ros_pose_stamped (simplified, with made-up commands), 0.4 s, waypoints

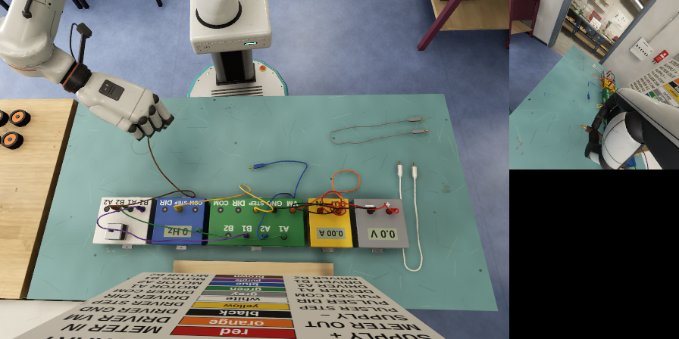R 577 -168 159, 6 4 -100, 35 93 6, 0, tips 24 54 155, 26 78 157, 9 64 89, -14 61 80, -31 59 73. Base. Camera 933 100 774, -32 -2 -95, 8 100 -5
pose: {position: {x: 0.5774, y: -0.1682, z: 0.1586}, orientation: {x: 0.180, y: 0.983, z: 0.024, w: 0.029}}
gripper: {position: 0.0000}
thumb: {thumb_x: 0.0245, thumb_y: 0.0540, thumb_z: 0.1545}
index: {index_x: 0.0260, index_y: 0.0782, index_z: 0.1567}
middle: {middle_x: 0.0093, middle_y: 0.0637, middle_z: 0.0894}
ring: {ring_x: -0.0141, ring_y: 0.0610, ring_z: 0.0798}
little: {little_x: -0.0312, little_y: 0.0595, little_z: 0.0727}
base: {forward: 0.0000, left: 0.0000, turn_left: 0.000}

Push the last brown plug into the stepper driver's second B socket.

pose: {position: {x: 0.5961, y: -0.1545, z: 0.2217}, orientation: {x: 0.143, y: 0.979, z: 0.032, w: 0.140}}
thumb: {thumb_x: 0.0256, thumb_y: 0.0649, thumb_z: 0.1486}
index: {index_x: 0.0281, index_y: 0.0672, index_z: 0.1507}
middle: {middle_x: 0.0093, middle_y: 0.0636, middle_z: 0.0901}
ring: {ring_x: -0.0144, ring_y: 0.0607, ring_z: 0.0797}
little: {little_x: -0.0302, little_y: 0.0591, little_z: 0.0738}
base: {forward: 0.0000, left: 0.0001, turn_left: 0.000}
